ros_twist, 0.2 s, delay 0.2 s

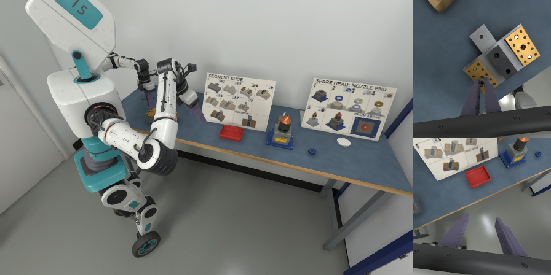R 383 -329 286, 42 0 -91, 0 -100 0, 64. L 359 155 104, 0 0 -100, 7 -100 0, 11. Base. Camera -8 -899 779, 45 59 -67, 79 -61 0

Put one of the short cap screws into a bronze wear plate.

right_twist: {linear: {x: 0.000, y: 0.000, z: 0.000}, angular: {x: 0.00, y: 0.00, z: 0.00}}
right_gripper: {position: 0.064}
left_twist: {linear: {x: 0.004, y: -0.001, z: -0.051}, angular: {x: 0.00, y: 0.00, z: 0.00}}
left_gripper: {position: 0.000}
cmd_vel: {linear: {x: 0.000, y: 0.000}, angular: {z: 0.00}}
